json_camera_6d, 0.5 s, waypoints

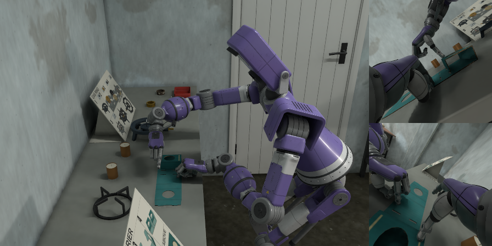R -110 176 1607, 3 99 15, 0 15 -99, 79, tips 14 -20 119, 15 106 124, 6 44 74, -10 40 66. L -24 236 1621, -63 68 38, 77 58 26, 0, tips 21 -44 81, 17 -48 125, 6 -44 74, -10 -40 66. Base. Camera 946, -3 -89 -45
{"right": {"position": [-0.110, 0.176, 1.607], "rotation": [1.000, -0.026, -0.006, -0.002, 0.149, -0.989], "gripper": 0.079, "thumb": [0.014, -0.020, 0.119], "index": [0.015, 0.106, 0.124], "middle": [0.006, 0.044, 0.074], "ring": [-0.010, 0.040, 0.066]}, "left": {"position": [-0.024, 0.236, 1.621], "rotation": [0.046, -0.452, 0.891, 0.772, 0.582, 0.256], "gripper": 0.000, "thumb": [0.021, -0.044, 0.081], "index": [0.017, -0.048, 0.125], "middle": [0.006, -0.044, 0.074], "ring": [-0.010, -0.040, 0.066]}, "base": [0.000, 0.000, 0.000]}

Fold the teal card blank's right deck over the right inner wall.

{"right": {"position": [-0.112, 0.137, 1.633], "rotation": [1.000, -0.027, -0.007, -0.003, 0.148, -0.989], "gripper": 0.047, "thumb": [0.015, 0.003, 0.124], "index": [0.015, 0.085, 0.125], "middle": [0.006, 0.044, 0.074], "ring": [-0.010, 0.040, 0.066]}, "left": {"position": [-0.024, 0.247, 1.624], "rotation": [0.041, -0.451, 0.892, 0.786, 0.565, 0.250], "gripper": 0.000, "thumb": [0.021, -0.044, 0.081], "index": [0.019, -0.036, 0.120], "middle": [0.006, -0.043, 0.074], "ring": [-0.010, -0.040, 0.066]}, "base": [0.000, 0.000, 0.000]}
